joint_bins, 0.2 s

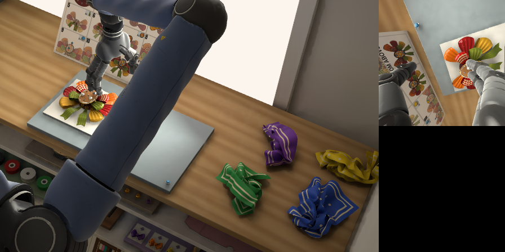R joints 124 11 -122 99 -61 27 18, 760 46 95, 2 -1 -100, -93 37 -2, 121, tips 0 -72 177, 15 66 178, -15 77 178. Torso joints 554. Camera -436 -730 1416, 63 27 -73, 47 -88 8

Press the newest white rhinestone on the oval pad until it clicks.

129 130 128 130 127 128 127 202 128 128 128 128 128 128 128 128 128 128
